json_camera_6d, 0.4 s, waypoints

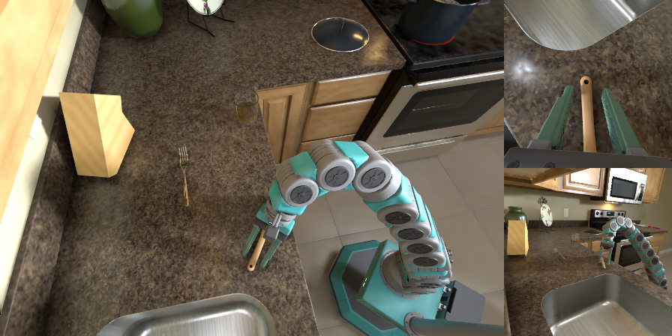R 8 217 606, -35 81 47, -85 -48 20, 40. Camera 1575, -2 -49 -87
{"arm": {"position": [0.008, 0.217, 0.606], "rotation": [-0.387, 0.330, -0.861, -0.854, -0.481, 0.199], "gripper": 0.040}}

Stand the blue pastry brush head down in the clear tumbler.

{"arm": {"position": [0.005, 0.224, 0.613], "rotation": [-0.395, 0.307, -0.866, -0.854, -0.470, 0.223], "gripper": 0.040}}
